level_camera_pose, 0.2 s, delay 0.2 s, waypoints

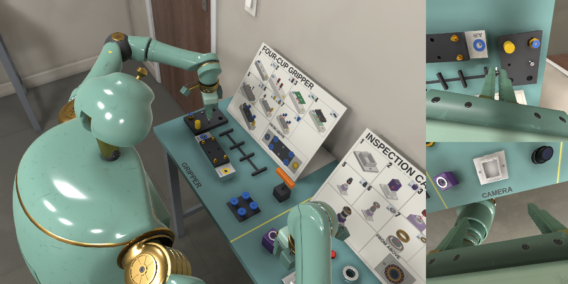R 184 833 372, -1 100 -1, 50 0 -87, 110. L -14 931 1003, 1 100 0, -17 0 99, 8. Base. Camera 1828, 0 73 68, 100 0 0
R546708343499600499550500413110 L496733501501600500483500599008 B500500500

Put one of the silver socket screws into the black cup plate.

R546708343500600500550500413110 L497732490500600500412500548000
